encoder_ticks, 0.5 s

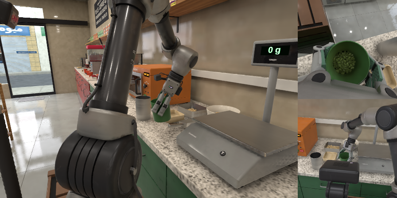R joints -42 19 103 29 66 60, 580 277 1018, -37 27 -89, 54 84 3, 81. Camera 215 -398 1255, 41 88 -25, 90 -43 -1
1567,2270,3225,2382,2800,2735,81

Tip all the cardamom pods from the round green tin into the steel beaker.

1439,2254,3133,2149,2734,3018,72
